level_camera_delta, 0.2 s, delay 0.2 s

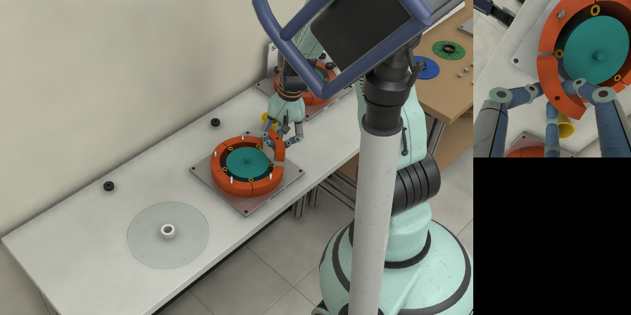R 117 1007 1034, -10 100 -3, -80 -6 59, 25, tips 0 -19 145, 20 11 146, -16 10 145. Base. Camera 1932, 0 72 69, 100 -1 0

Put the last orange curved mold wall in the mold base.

R500511500500500500485t501505498i486491493m506502498 B500500500
